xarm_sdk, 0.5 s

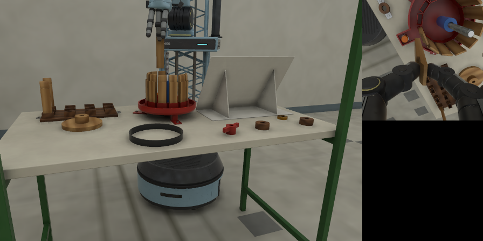R 521 -7 1084, 7 0 -100, 99 8 7, 3, tips 0 -14 176, 30 94 176, 0 12 178, -30 106 172. Base. Camera 1792 330 1063, -95 -17 -28, -19 98 2
arm.set_servo_cartesian([520.6, -6.5, 1083.9, 175.9, 0.3, 94.4])
arm.set_gripper_position(18)
arm.move_thumb(0.0, -14.3, 175.6)
arm.move_index(30.3, 94.5, 175.8)
arm.move_middle(0.0, 12.2, 177.9)
arm.move_ring(-30.3, 105.9, 171.7)
base.move(0.0, 0.0, 0.0)

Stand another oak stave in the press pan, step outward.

arm.set_servo_cartesian([517.6, 47.1, 1003.8, 176.2, -0.2, 90.9])
arm.set_gripper_position(0)
arm.move_thumb(0.0, -3.6, 171.1)
arm.move_index(30.3, 94.6, 175.7)
arm.move_middle(0.0, -5.4, 170.3)
arm.move_ring(-30.3, 107.5, 170.9)
